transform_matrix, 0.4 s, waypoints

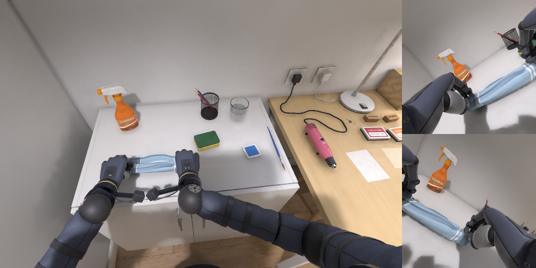R 508 20 817, 46 8 -88, 89 -1 46, 0, tips 16 47 121, 21 54 124, 4 55 124, -12 51 121, -28 53 109. L 509 199 816, 46 -9 -88, -89 1 -46, 0, tips 15 -49 121, 21 -55 125, 4 -56 125, -13 -51 122, -27 -53 109. Camera 126 -8 1444, 63 -7 -77, -11 -99 0
right matrix: -0.023 0.887 0.461 0.508 0.997 -0.013 0.076 0.020 0.073 0.461 -0.884 0.817; gripper: 0.000; thumb: 0.016 0.047 0.121; index: 0.021 0.054 0.124; middle: 0.004 0.055 0.124; ring: -0.012 0.051 0.121; little: -0.028 0.053 0.109
left matrix: -0.045 -0.886 0.462 0.509 -0.996 0.005 -0.086 0.199 0.074 -0.464 -0.883 0.816; gripper: 0.000; thumb: 0.015 -0.049 0.121; index: 0.021 -0.055 0.125; middle: 0.004 -0.056 0.125; ring: -0.013 -0.051 0.122; little: -0.027 -0.053 0.109

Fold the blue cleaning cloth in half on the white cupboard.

right matrix: -0.026 0.870 0.492 0.498 0.997 -0.016 0.080 0.019 0.077 0.492 -0.867 0.808; thumb: 0.017 0.054 0.118; index: 0.020 0.047 0.121; middle: 0.004 0.053 0.123; little: -0.028 0.054 0.109
left matrix: -0.047 -0.869 0.492 0.500 -0.996 0.003 -0.090 0.199 0.077 -0.494 -0.866 0.807; thumb: 0.017 -0.055 0.118; index: 0.020 -0.047 0.122; middle: 0.004 -0.052 0.123
